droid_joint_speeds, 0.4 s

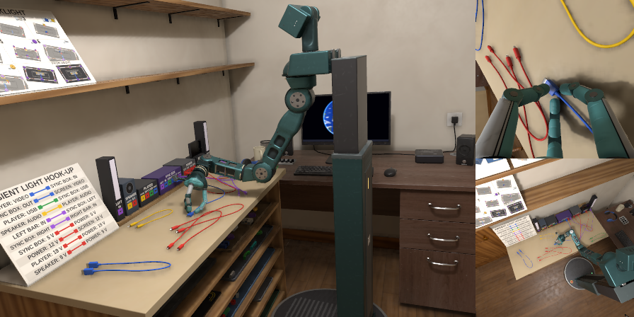R joints -8 24 81 77 -93 105, 482 255 840, -8 59 -80, 10 -79 -60, 21, tips 0 -19 152, 16 9 153, -16 9 152. Torso joints 613. Base. Camera -419 1508 1426, 45 -86 -25, -89 -45 -9

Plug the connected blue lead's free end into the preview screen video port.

[0.00, 0.01, -0.04, 0.00, 0.01, -0.03, 0.85, 0.000, 0.000, 0.000, 0.002, 0.001, 0.000, 0.000, 0.000, 0.000, 0.000, 0.000, 0.000, 0.000]
